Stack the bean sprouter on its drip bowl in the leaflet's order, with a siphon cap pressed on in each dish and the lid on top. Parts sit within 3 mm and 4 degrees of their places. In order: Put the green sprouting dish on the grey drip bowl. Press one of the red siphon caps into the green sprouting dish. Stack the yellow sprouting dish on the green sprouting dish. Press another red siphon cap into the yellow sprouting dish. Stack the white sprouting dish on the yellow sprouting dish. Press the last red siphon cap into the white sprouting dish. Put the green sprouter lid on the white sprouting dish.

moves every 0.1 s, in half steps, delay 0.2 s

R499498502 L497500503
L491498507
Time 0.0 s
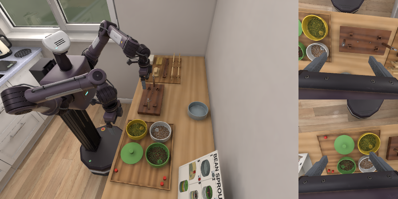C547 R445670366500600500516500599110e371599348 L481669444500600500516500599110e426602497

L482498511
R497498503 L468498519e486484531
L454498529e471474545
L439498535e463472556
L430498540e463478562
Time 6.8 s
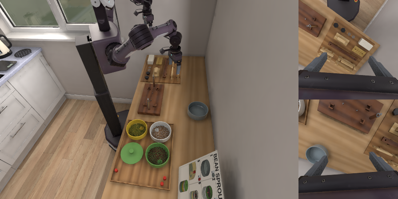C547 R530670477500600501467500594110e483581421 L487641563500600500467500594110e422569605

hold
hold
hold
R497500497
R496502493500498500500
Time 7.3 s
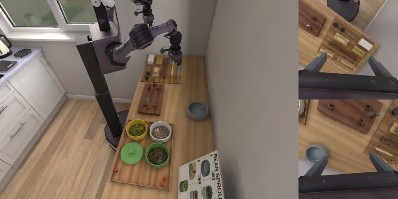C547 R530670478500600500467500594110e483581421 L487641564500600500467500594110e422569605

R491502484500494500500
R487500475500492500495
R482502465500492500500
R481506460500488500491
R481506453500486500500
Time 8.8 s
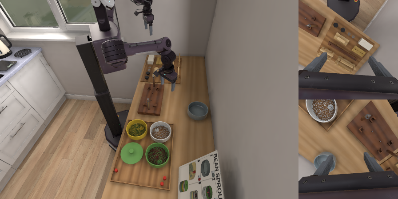C547 R515678437500600501432499573080e454586400 L487641564500600500467500594110e422569605

R462520413498474499494
R461520411498474499500e451506495
R460520409500472500494e457512493
R460524409500472500500e461518492
R459528412498474501493e470512496
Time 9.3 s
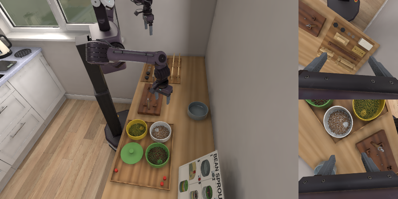C547 R505683412500600501416500554062e437586399 L487641564500600500467500594110e422569605

R459528412498474501500
R457528412498472501495
R458528416498472499500
R464528421499474498494
R464532421500476500500
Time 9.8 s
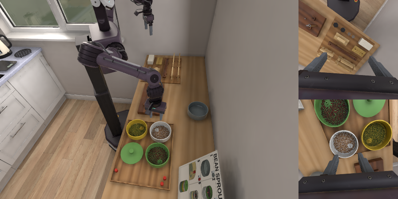C547 R494692386500600501405499531050e429587399 L487641564500600500467500594110e422569605

R462534421498476501495
R463534427498478499500
R465532435498478499496
R469534440500480500500
R473536445500482500496
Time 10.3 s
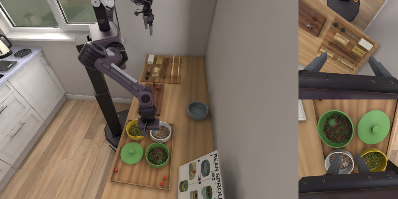C547 R485701365500600501400500508035e430588398 L487641564500600500467500594110e422569605

R476534451498482499500
R478528456498484499497
R478526465500486500500
R480524472500488500500
R483522478498490501500
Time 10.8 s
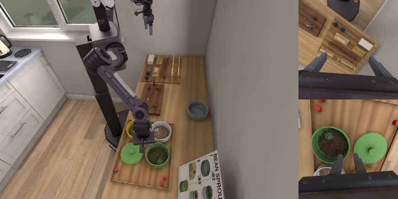C547 R478711350500600501400500491028e435593395 L487641564500600500467500594110e422569605

R486518481498492501500
R490512486
R492506494499498498497
R496502499499498498500
R498498501
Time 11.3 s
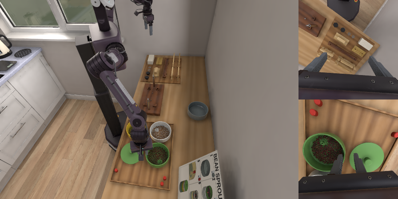C547 R475716345499600500401499484028e438596392 L487641564500600500467500594110e422569605

hold
hold
hold
hold
hold
hold
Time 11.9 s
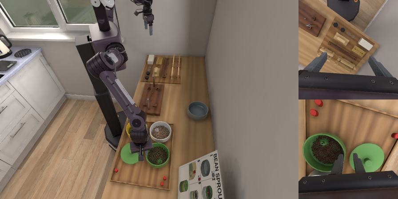C547 R475716345500600500401500483025e438597392 L487641564500600500467500594110e422569605

R495496504
hold
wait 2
R501504504
R506512507
R508520508
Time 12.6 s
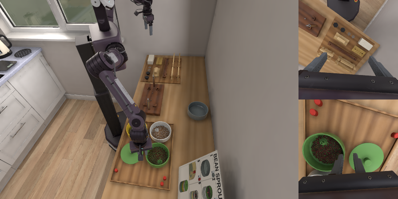C547 R475716345500600500401500483025e438596392 L487641564500600500467500594110e422569605

R508528508
R508538508
R507542509
R504540505
R501534502
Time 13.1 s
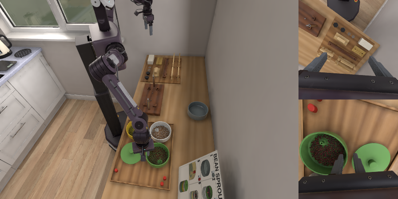C547 R478723347500600500401500483025e441601390 L487641564500600500467500594110e422569605

R499526502
R499516502
R498506501
hold
hold
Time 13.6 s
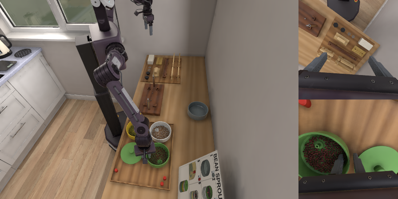C547 R479732347500600500401500483025e444606388 L487641564500600500467500594110e422569605

R496498501500500500475
hold
hold
hold
hold
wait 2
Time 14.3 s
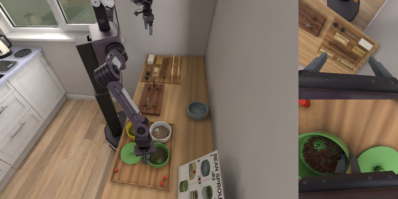C547 R478733347500600500401500483004e444606388 L487641564500600500467500594110e422569605

hold
R498492501
R500486500
R499478502
R499470502500502500500
R499460502
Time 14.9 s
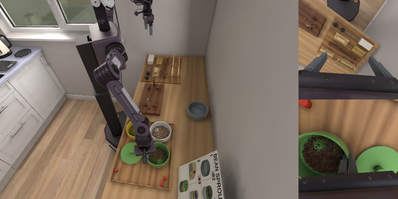C547 R479731347499600500401500483002e444606389 L487641564500600500467500594110e422569605

R499456502501502498500
R499448502501504498500
R499442504500504500500e480474512
R505440509500504500500
R514446521500504500500
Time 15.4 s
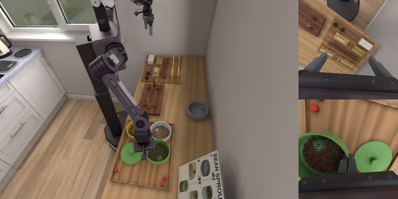C547 R479719347500600500401500486002e440599391 L487641564500600500467500594110e422569605

R529462538500504500500
R544478554500504500500
R555490566502504499500
R558494569502506499500
R561494570499506498500
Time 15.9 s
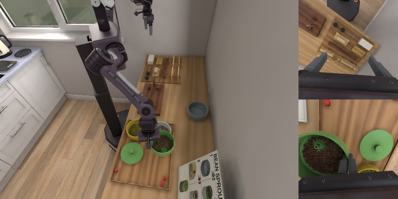C547 R487709357499600500401499489002e437593394 L487641564500600500467500594110e422569605

R563494570499504498500
R561492570502504499500
R561494572502506499500
R562496574499506498500
R562494574499504498500
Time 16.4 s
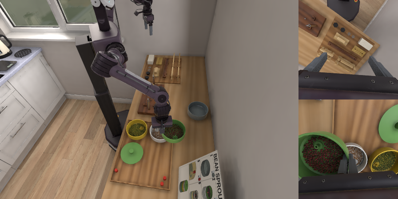C547 R505708376499600501400499495002e443596393 L487641564500600500467500594110e422569605

R564494574500504500500
R562496574500506500500
R558498575501506498500
R556500574501504498500
R555500572499504498500e560568500
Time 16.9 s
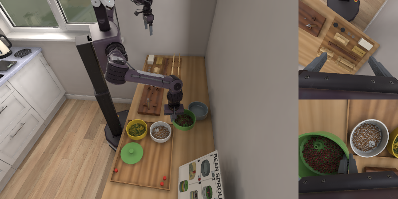C547 R523707397499600500400499500002e454605390 L487641564500600500467500594110e422569605

R556498568500504500500e564580505
R541498551500502500500e550574507
R523500529499502498500e529550507
R514496515501504496500e519496509
R513496517e523454516
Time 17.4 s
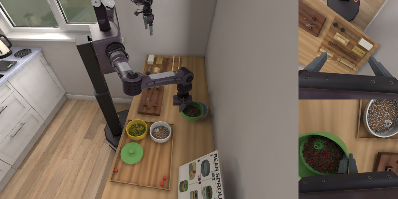C547 R537708414499600500400499503002e469623390 L487641564500600500467500594110e422569605

R513496525499500498500e534450524
R516496529e537454527
R529500536502502499500e546446539
R539504545501504498500e557452549
R539512550499504498500e557472549
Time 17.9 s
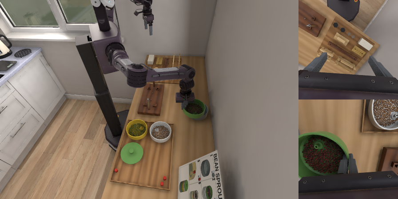C547 R542708419500600500400500505002e475615394 L487641564500600500467500594110e422569605

R534516547
R525522539501502498500
R516526529501504498500
R507526519
R505522511
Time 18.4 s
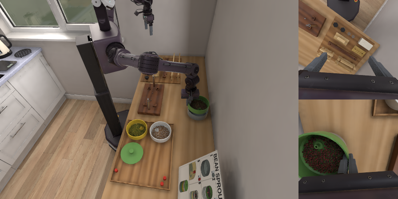C547 R552714431500600500400500508002e489608407 L487641564500600500467500594110e422569605

R502516506
R499508502
R499502502
R498498501500502500500
hold
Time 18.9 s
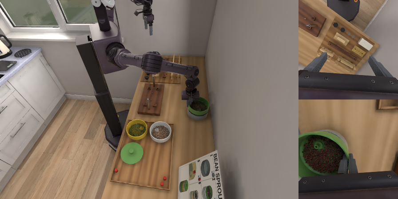C547 R553719433500600501400500509002e493609410 L487641564500600500467500594110e422569605

hold
R499498502
R501500502
R500504500
R498506501
R498508501
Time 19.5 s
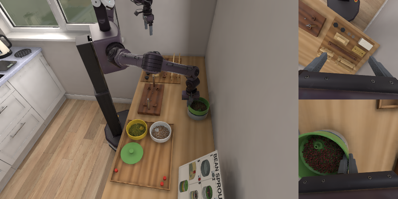C547 R553720433500600501401500510002e494610410 L487641564500600500467500594110e422569605

R498508501
R496504501
R498502501
hold
hold
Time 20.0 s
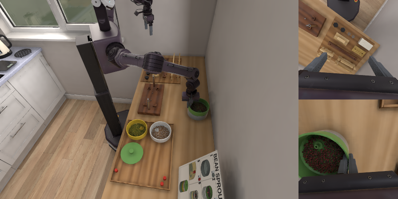C547 R554722433500600501401500510002e494611411 L487641564500600500467500594110e422569605

hold
R496498501500500500526
hold
hold
hold
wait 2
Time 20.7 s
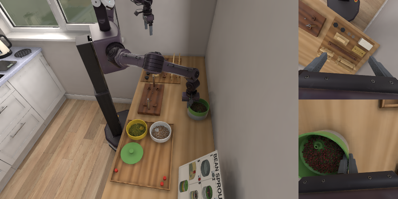C547 R554723433500600501401500510009e495611411 L487641564500600500467500594110e422569605

hold
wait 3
R499492502
R499486502
R497478503
R496470501
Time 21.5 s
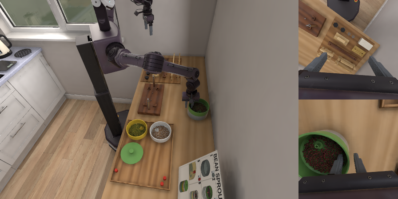C547 R554722433500600501401500510028e495611411 L487641564500600500467500594110e422569605

R496462501
R496456499
R495448497
R492444492
R478458473498502501500
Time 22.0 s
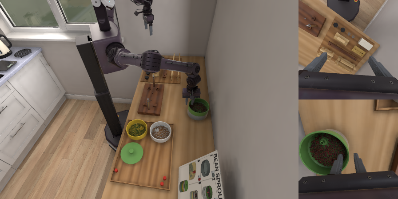C547 R554713433500600501401500510028e492607410 L487641564500600500467500594110e422569605

R462476452
R452488440500502500500
R449494435
R448498433e446516461
R451498437e453484480
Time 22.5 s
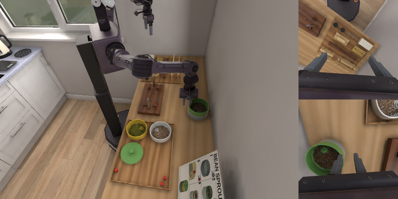C547 R546705422500600501401500511028e481608401 L487641564500600500467500594110e422569605

R447496436498502501500e451470487
R442498431e448462492
R438502424500502500500
R434504419
R433504417
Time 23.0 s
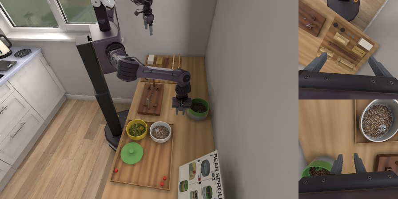C547 R532705403500600501401500512028e466605394 L487641564500600500467500594110e422569605

R435504416498502501500
R437504416
R439504415500502500500
R441504415500502500500
R443506414
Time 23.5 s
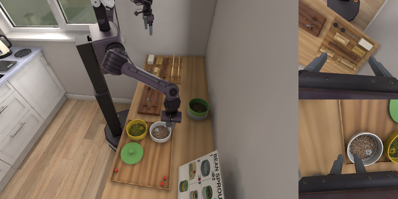C547 R515707379500600501401500514028e454595394 L487641564500600500467500594110e422569605

R447510413
R455512413500502500500
R462514415
R469514417498502499500
R478516421
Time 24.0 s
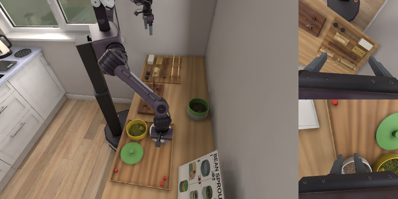C547 R501710355500600501401499515028e451595394 L487641564500600500467500594110e422569605

R489518424
R501522429500502500500
R512524437
R518526443
R515526450
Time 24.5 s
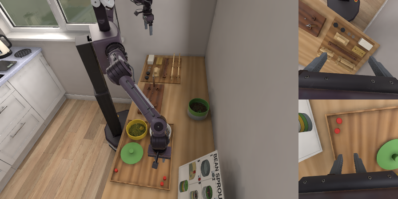C547 R499716334500600501401500517028e457605391 L487641564500600500467500594110e422569605

R510524462
R503518474
R502514483
R502512485498502499500
R501516487
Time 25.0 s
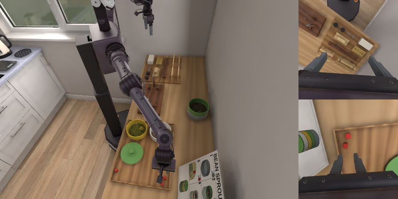C547 R503723322500600501401500517028e467623390 L487641564500600500467500594110e422569605

R499518490
R498516494
R498512499500500500500
R494506502
hold
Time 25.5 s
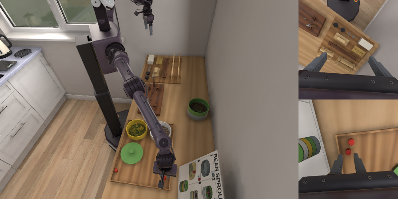C547 R504728319500600500402500518028e470629390 L487641564500600500467500594110e422569605

hold
R495496504
hold
hold
hold
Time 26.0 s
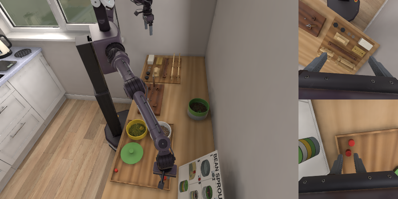C547 R504728318500600500402500518028e471630391 L487641564500600500467500594110e422569605

hold
R495504505e502506501 L497508503e505506496
R495518505e502520501 L497522503e505520496
R495528504e502532501 L496530501e505532496
R497526503e502534501 L498528501e505530495
R497516503 L498518501e503520495
hold
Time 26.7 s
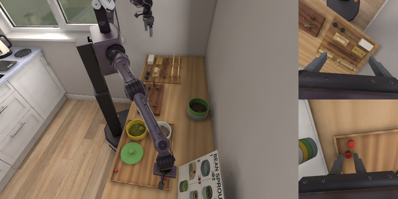C547 R504733319500600500402500518028e471634391 L487645564500600500467500594110e422573605

hold
hold
hold
hold
R495496504500500500472
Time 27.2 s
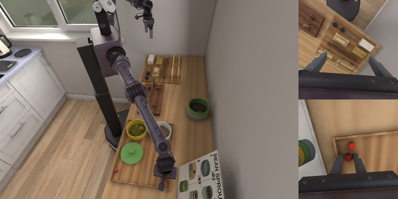C547 R504735318500600500402500518028e471637391 L487648564500600500467500594110e422576605

hold
hold
hold
hold
hold
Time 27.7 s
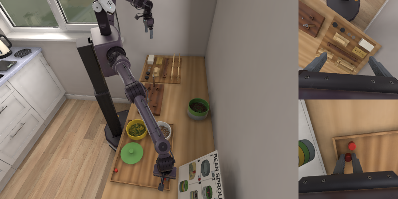C547 R504735318500600500402500518017e471637391 L487648564500600500467500594110e422576605

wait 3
R495490505
R495484505
R498474507
R494466510e495474497
R494460514
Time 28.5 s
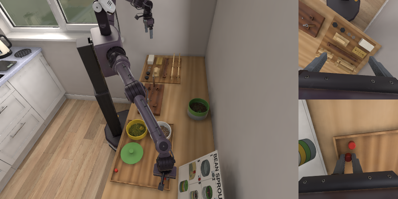C547 R504734318500600500402500518017e470636391 L487648564500600500467500594110e422576605

R492456517500498500500
R492452525
R489448536
R493450550
R505456563
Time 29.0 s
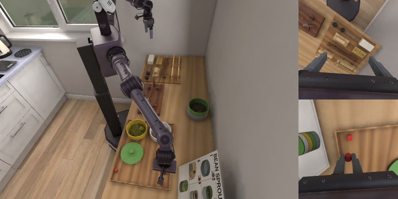C547 R503723322500600500401500517017e467626390 L487648564500600500467500594110e422576605

R520464573500498500500
R536470577
R545476581502498501500
R549482580502498501500
R551482581e512480513
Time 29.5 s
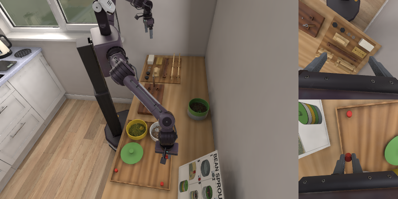C547 R509712341500600500401500516017e460609393 L487648564500600500467500594110e422576605

R556480582500498500500
R558482584
R559486585501498498500
R558488584
R560490581500498500500
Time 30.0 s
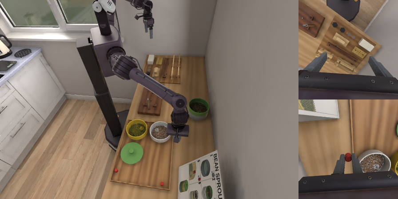C547 R525708363500600500401500514017e463603396 L487648564500600500467500594110e422576605

R562494582
R560496583500498500500
R560494581e551502527
R557492578502498499500
R554492576
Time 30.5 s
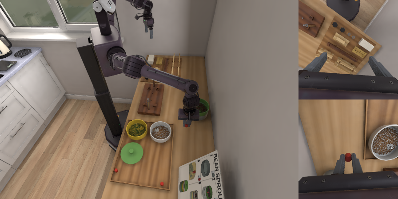C547 R542707386500600500401500512017e472605399 L487648564500600500467500594110e422576605

R554496574501498498500
R552498569499498498500
R549498563
R546502562500498500500
R543506557
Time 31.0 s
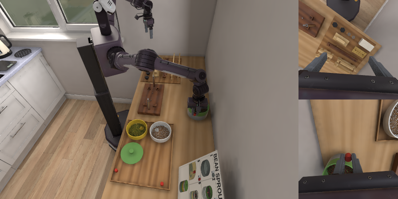C547 R558706406500600500401500511017e486605409 L487648564500600500467500594110e422576605

R536508548501498498500
R530510542501498498500
R522512533
R516516527
R509514516
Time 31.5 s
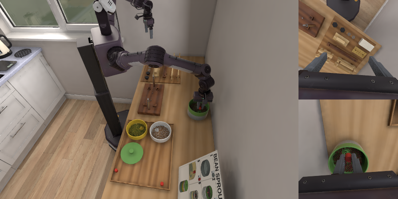C547 R569709420500600501400500509017e497607420 L487648564500600500467500594110e422576605

R502510508
R499504504
hold
hold
hold
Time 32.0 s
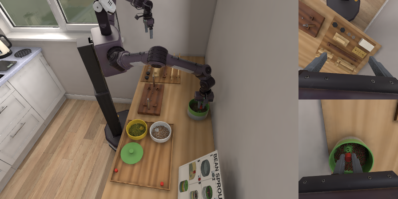C547 R571712423500600501400500509017e500609423 L487648564500600500467500594110e422576605

R496498501
R498504499
R498510499
R498514499
R498518501
R498522501
R496522501
